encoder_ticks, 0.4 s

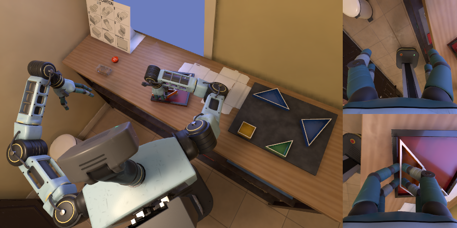R joints 48 46 -50 107 -119 104 -92, 468 -230 71, 4 -5 -100, 74 -66 6, 0, tips 19 -5 130, 19 8 130, -19 8 131, -19 -6 130. L joints 97 25 -76 68 -91 109 -47, 559 149 269, 0 0 -100, 0 -100 0, 112, tips 19 66 131, 19 -66 131, -19 -66 131, -19 66 131. Torso joints 687. Base. Camera -87 -140 963, 43 -8 -90, -47 -87 -15
2593,2577,1482,3263,695,3230,1001,0,19,-5,130,19,8,130,-19,8,131,-19,-6,130,3153,2333,1189,2818,1017,3283,1517,112,19,66,131,19,-66,131,-19,-66,131,-19,66,131,687,0,0,2048

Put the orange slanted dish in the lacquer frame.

2574,2582,1467,3271,667,3202,1009,0,19,22,112,19,-33,94,-19,-34,92,-19,34,93,3153,2333,1189,2818,1017,3283,1517,112,19,66,131,19,-66,131,-19,-66,131,-19,66,131,687,0,0,2048
